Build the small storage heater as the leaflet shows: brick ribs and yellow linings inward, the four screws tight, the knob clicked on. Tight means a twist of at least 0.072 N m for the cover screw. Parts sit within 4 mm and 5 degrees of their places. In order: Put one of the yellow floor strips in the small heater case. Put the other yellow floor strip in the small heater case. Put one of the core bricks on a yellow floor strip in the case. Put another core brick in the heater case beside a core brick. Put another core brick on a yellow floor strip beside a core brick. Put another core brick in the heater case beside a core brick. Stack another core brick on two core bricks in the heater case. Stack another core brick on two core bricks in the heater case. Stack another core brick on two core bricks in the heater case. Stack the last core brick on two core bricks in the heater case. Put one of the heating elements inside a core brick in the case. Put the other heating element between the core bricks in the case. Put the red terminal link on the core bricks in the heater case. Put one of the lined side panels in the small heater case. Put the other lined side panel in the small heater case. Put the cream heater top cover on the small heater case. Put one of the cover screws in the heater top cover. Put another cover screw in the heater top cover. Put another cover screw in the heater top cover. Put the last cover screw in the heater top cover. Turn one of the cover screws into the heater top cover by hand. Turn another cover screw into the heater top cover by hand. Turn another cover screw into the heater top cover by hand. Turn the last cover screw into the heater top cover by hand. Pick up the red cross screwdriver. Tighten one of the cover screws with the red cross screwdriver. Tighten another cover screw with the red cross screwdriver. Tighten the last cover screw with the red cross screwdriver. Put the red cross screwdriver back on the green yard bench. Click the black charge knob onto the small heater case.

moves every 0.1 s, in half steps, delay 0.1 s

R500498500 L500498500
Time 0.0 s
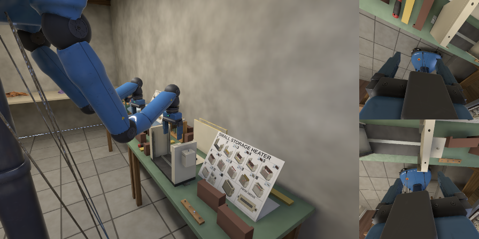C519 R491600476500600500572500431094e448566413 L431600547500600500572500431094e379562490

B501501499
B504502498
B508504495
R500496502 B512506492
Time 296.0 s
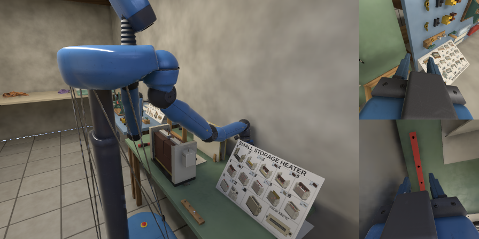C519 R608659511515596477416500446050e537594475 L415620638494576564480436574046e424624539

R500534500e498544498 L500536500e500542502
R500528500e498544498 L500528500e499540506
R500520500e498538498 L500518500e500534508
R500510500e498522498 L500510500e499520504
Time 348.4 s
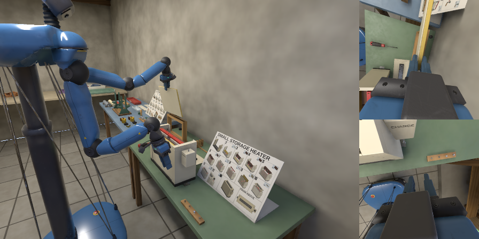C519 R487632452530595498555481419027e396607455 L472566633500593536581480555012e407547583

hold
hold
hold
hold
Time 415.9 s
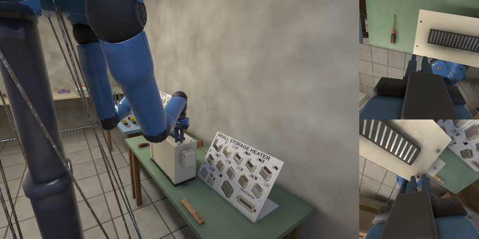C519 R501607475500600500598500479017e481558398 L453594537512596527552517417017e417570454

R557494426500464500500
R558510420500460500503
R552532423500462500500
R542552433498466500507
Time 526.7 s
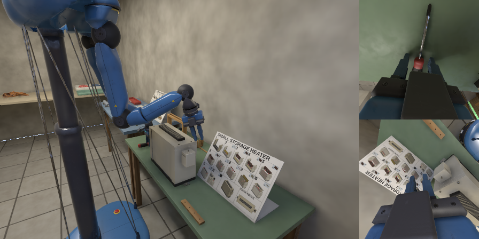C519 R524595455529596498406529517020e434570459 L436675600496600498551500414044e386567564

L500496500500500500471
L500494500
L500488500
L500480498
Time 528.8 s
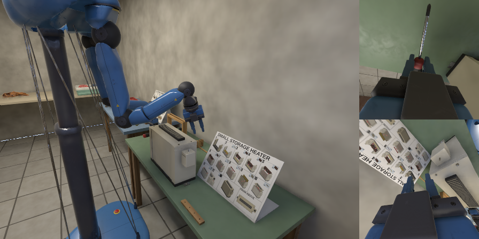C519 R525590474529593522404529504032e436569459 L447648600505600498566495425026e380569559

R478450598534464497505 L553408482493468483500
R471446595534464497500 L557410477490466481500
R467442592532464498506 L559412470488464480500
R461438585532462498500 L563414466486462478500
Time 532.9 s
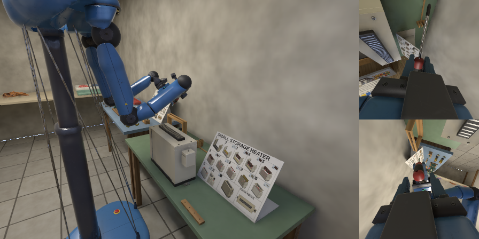C519 R494562542481550585427550454054e440569465 L492575561565571473574450545026e385568556

R489524549
R490522545
R490516534
R492510524
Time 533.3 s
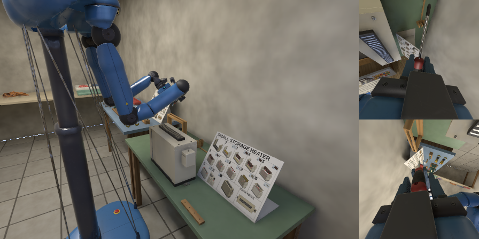C519 R492569554480550585427550454050e439569467 L492575561565571473574450545026e385568556

R496502513
hold
hold
R500496500500500500460
R500496500500500500460
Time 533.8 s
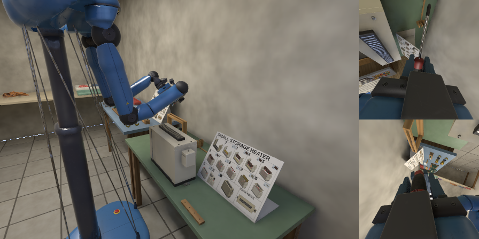C519 R491571557481550585427550454050e439569468 L492575561565571473574450545026e385568556

R500496500500500500460
hold
hold
R498494498500500500461
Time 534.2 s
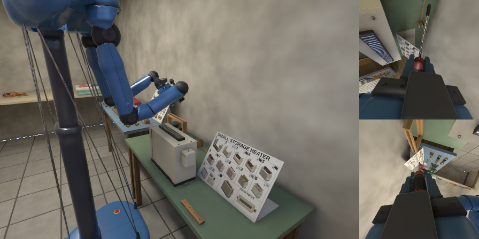C519 R491571557481550585426550454034e439569468 L491575561565571473574450545026e385568556

hold
hold
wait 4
L500496500502500500532
hold
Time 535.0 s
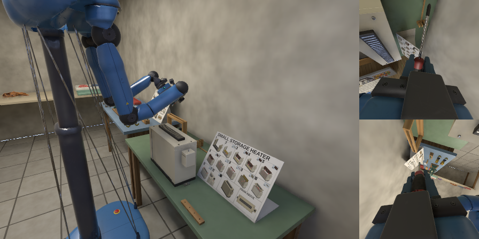C519 R491571557481550585426550454033e439569468 L491575561565571473574450545026e385568556

hold
hold
hold
hold
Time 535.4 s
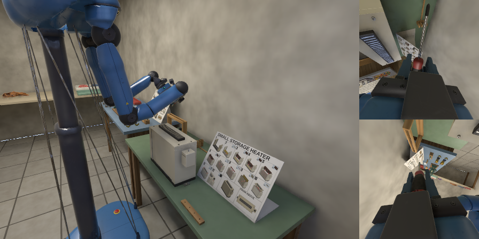C519 R491571557481550585426550454033e438569468 L491575561565571473574449545046e385568556

L500496500
hold
L494488503
L483478507
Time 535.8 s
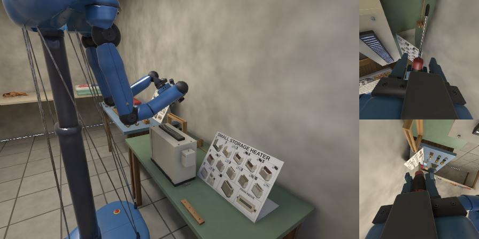C519 R491571557481550585426550454033e439569468 L491575561565571473574449545058e385568556

L470466514
L457454520
L448454537
L444466556
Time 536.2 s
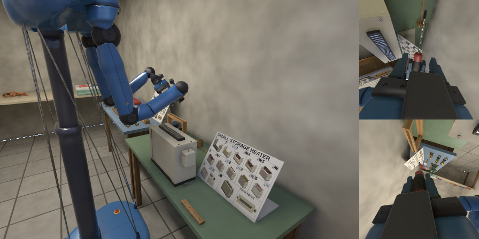C519 R491571557481550585426550454033e439569468 L484568565565571473573449545058e383569556

L442474568
R500496502 L441478575
L449482565
L464488546
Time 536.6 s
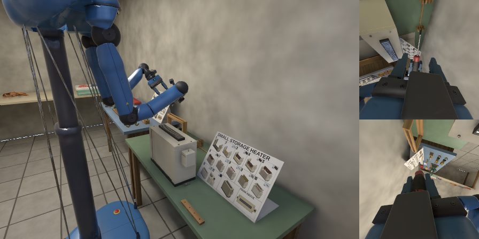C519 R491571557481550585426550454033e439569468 L471563580565571473573449545058e381569559

R502496500501496494500 L479490527
R506500501501490484500
R511508504498482470500
R516514507498472456500
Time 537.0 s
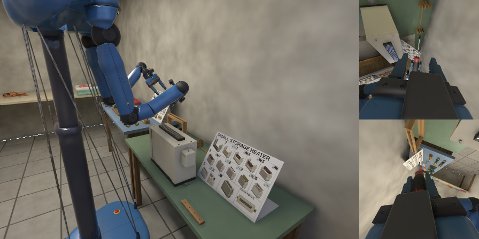C519 R492572557481551583434556450033e439569468 L467562585565571473574449545058e380569561

R518516511498466449500 L500496502
R518514511498462447500
R518514509496462448500
R516512509496460450500
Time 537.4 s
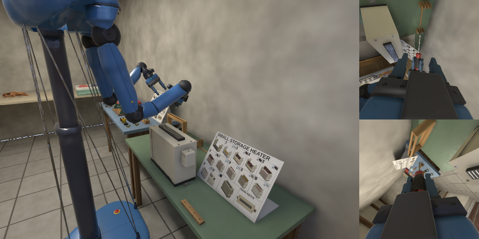C519 R496576560481561577475573436033e444567472 L467562585565571473574449545058e380569561

R518510509497458452500
R518510507497458452500
R518510507497456454500
R518508507497454454500
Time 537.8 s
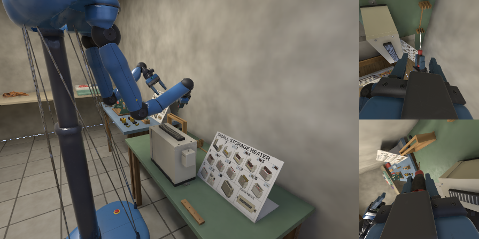C519 R500580561482570569524571434033e449565476 L467562585565571473574449545058e380569561

R518506507498454456500
R518506507496454458500
R513504504496464468500
R505498503499482484500
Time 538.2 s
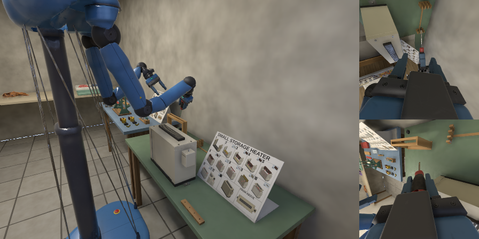C519 R504583563483578560566555448033e454563481 L467562585565571473574449545058e380569561

R500494500
hold
hold
hold
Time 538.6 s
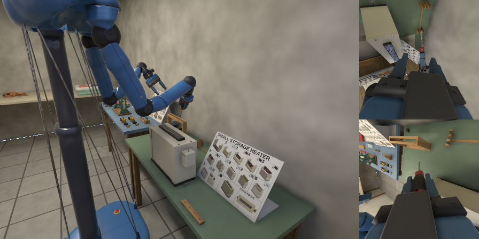C519 R504583563483579560571552452033e454562482 L467562585565571473574449545058e380569561

R507498503499478484500
R513502506496456466500
R518502507495450462500 L500496500
R517500505495448462500
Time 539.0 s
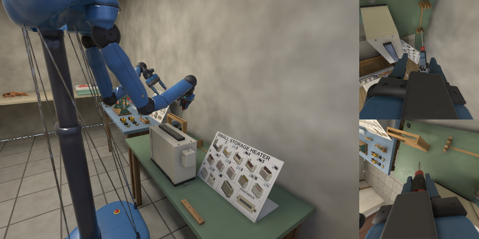C519 R506584564484582554587538468033e456561484 L467562585565571473574449545058e380569561

R515498505495446464500
R515498505496446466500
R515496503496444466500
R515494503494444469500
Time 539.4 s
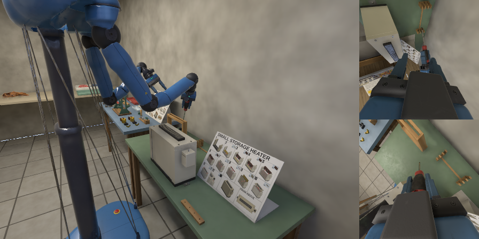C519 R510585565486588545599512506033e460558489 L467562585565571473574449545058e380569561

R515494503492444471500
R515492505492442471500
R513490504493442473500
R513488504493442475500
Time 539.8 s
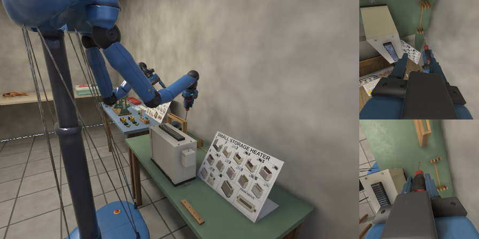C519 R514584566489593534587492549033e463554494 L467562585565571473574449545058e380569561

R513488504493440477500
R513488502492440477500
R513484502492440479500
R511484502490440481500
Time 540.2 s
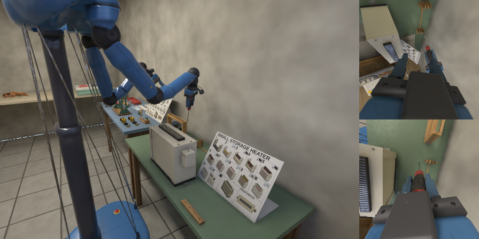C519 R516583567493597524554484583033e466550499 L467562585565571473574449545058e380569561

R511482502489438484500
R511480504489438484500
R511480502489438486500
R511478502489438488500
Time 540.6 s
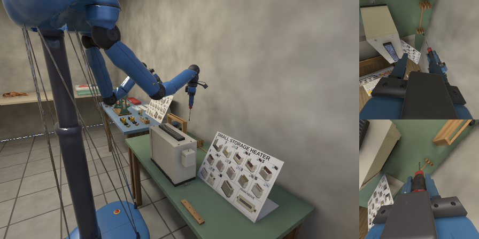C519 R519580567496599513508488599033e468545504 L467562585565571473574449545058e380569561

R509476502488438490500
R508476500488440492500
R506480501491452494500
R504484499493466497500
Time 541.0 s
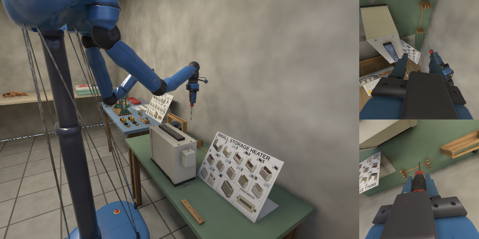C519 R521576568499600503462497593033e470540509 L467562585565571473574449545058e380569561

R502488500496482499500
hold
hold
hold
B497501500
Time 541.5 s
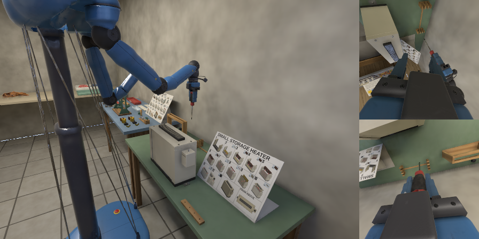C519 R522575568500600500452500588033e471539511 L467562585565571473574449545058e380569561

B489503500
B478505500
R491490498 B466508499
B456511499
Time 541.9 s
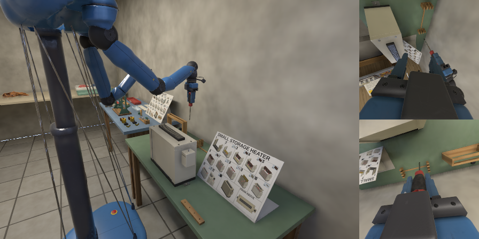C519 R517576566499600500452500588033e466539509 L463563584565571473574450545058e376569559

B448513499
B442514500
B439514499
B439514499
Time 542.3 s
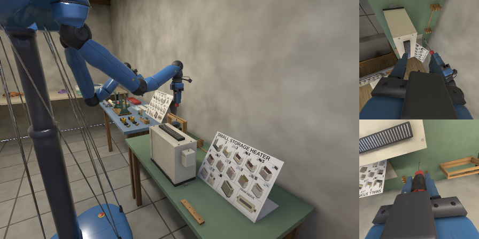C519 R491574557500600500452500588033e444539502 L437562575565571473574449545058e354569552

B442514499
B446513499
B452511499
B460510500
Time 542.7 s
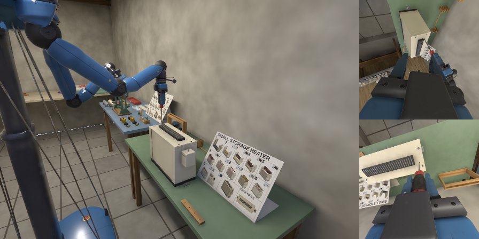C519 R467574549500600500453500588033e419539493 L413562566565571473574449544058e329569544

B471508500
B482504500
hold
hold
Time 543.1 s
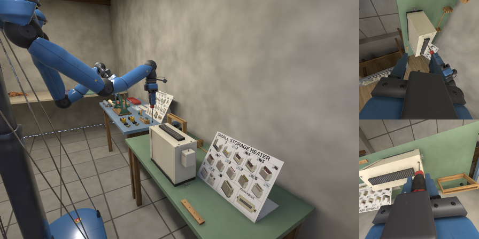C519 R455574545501600500453500588033e405539488 L401561563565571473574449544058e315569539

hold
hold
hold
hold
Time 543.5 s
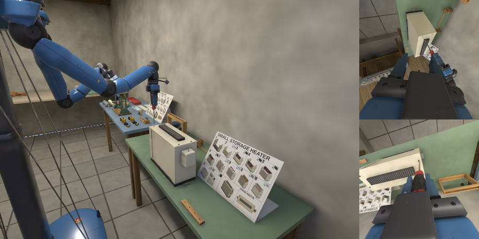C519 R458575545500600500453500588033e405539488 L404562563565571473574450544058e315569539

hold
hold
hold
R504500501 L504500501
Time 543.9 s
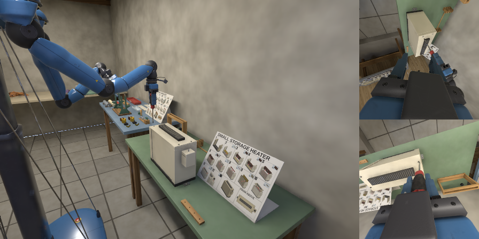C519 R456574545500600500453500588033e405539488 L402562563565571473574449544058e315569539

hold
hold
hold
hold
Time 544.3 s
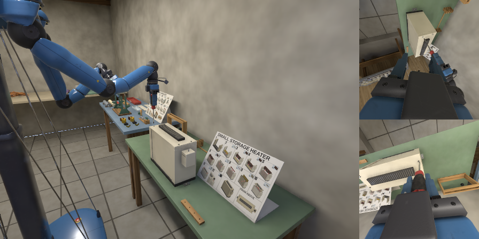C519 R457575545500600500453500588033e405539488 L403562563565571473574449544058e315569539

hold
hold
hold
hold
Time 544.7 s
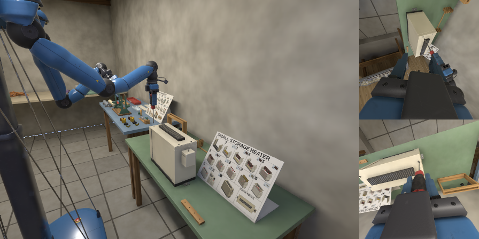C519 R457575545500600500453500588033e405539488 L403562563565571473574449544058e315569539

R500496498
R502504498
R505512495
R505512495
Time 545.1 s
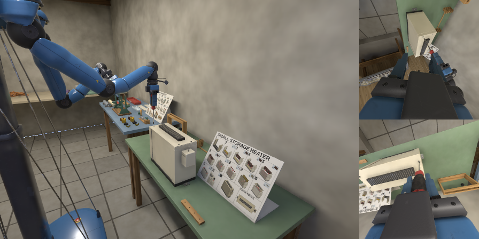C519 R457576545500600500453500588033e405539488 L403562563565571473574449544058e315569539

R504508499
R500506500
R498504500500506500500
R500500498500538498500
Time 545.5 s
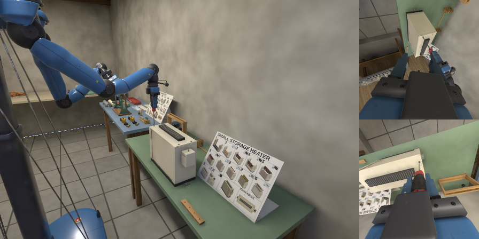C519 R458579545500600500453500588033e405539487 L403562563565571473574449544058e315569539

R499500496500570498500
R499500496500584500500
R500500498500588500500
R498500498500590500500
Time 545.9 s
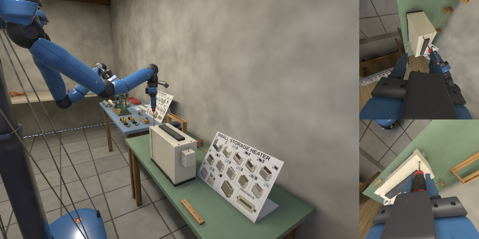C519 R457579544500600500503500600033e405540487 L402562563565571473574449544058e315569539

R498500498500590500500
R498500498500588500500
R498500500500588500500
R498500500500590500500
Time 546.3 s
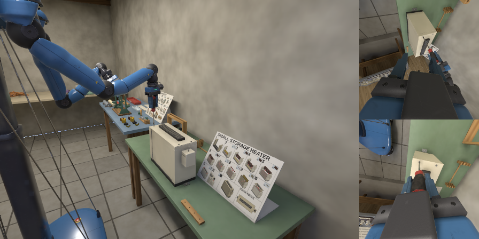C519 R457579543500600500565500576033e405540487 L402562563565571473574449544058e315569539

R496500501500590500500
R496500503500588498500
R498500502500588498500
R498500502502588500500
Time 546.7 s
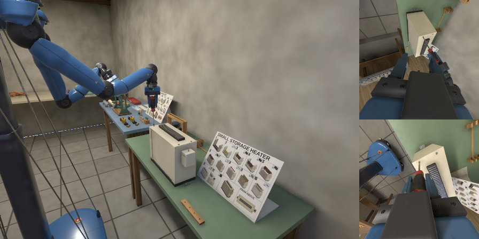C519 R456579544500600499598500519033e404541487 L402562563565571473574449544058e315569539

R500500502502590500500
R501500504500590500500
R501500504500584498500
R500500502500552498500
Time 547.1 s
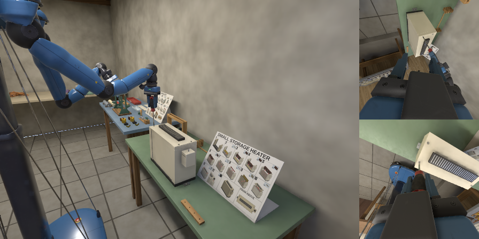C519 R455579544499600500592501461033e404540487 L402562563565571473574449544058e315569539

R502500500502520498500
hold
R502500500500504500500
hold
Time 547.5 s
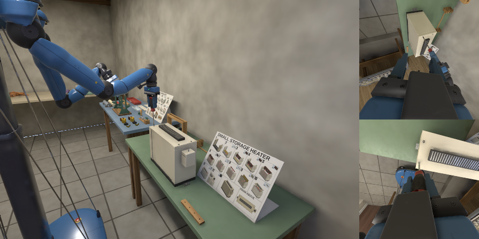C519 R455579544500600500581500442033e404541487 L402562563565571473574449544058e315569539

hold
R500500500500492498500
R502496500500482498500
R502480500500482500500
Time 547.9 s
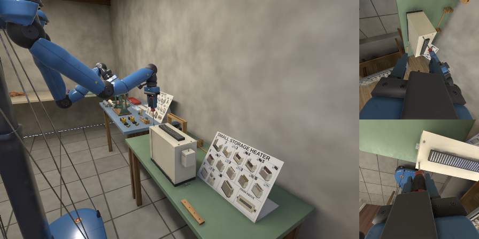C519 R455579544500600500584500445033e404541487 L402562563565571473574449544058e315569539

R504462501500482500500
R509462504502466500500
R514474508502448500500
R514482510500440498500
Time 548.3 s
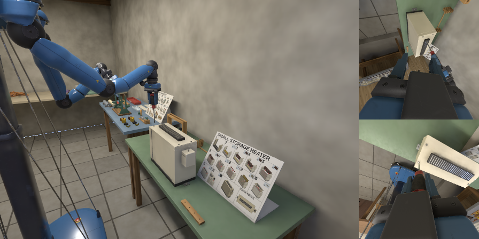C519 R457574545500600501594500466033e405539488 L403562563565571473574449544058e315569539

R514482511500438498500
R514482511500438498500
R514484510500438498500
R514484508502438500500
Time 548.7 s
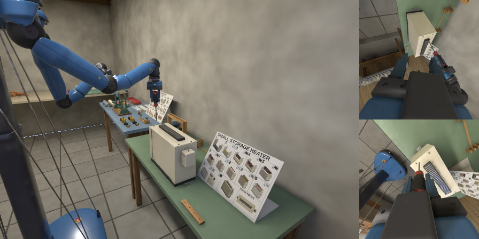C519 R460571547501600500600499507033e408535490 L403562563565571473574449544058e315569539

R514486508502438500500
R516488507500438498500
R516492507500438498500
R514492510500438498500
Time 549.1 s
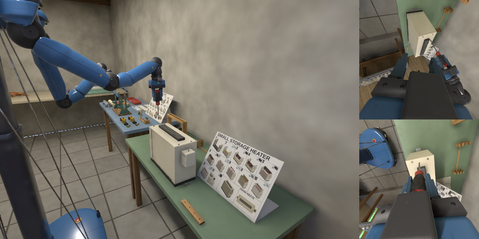C519 R464570549501600501582499557033e410531492 L403562563565571473574449544058e315569539

R514494510500438498500
R514498508500436498500
R513500506502436498500
R513504506502438498500
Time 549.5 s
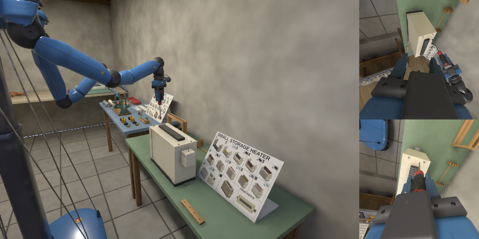C519 R467570551501600501545498589033e412527494 L403562563565571473574449544058e315569539

R513504506500438498500
R513506506500438498500
R511506506500438498500
R511508506500438498500
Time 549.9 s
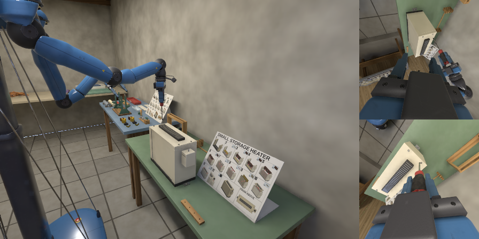C519 R470572552502600502499498600033e414524494 L403562563565571473574449544058e315569539

R511506506499440496500
R507504503500452498500
R504500501500468498500
R502496500500484500500
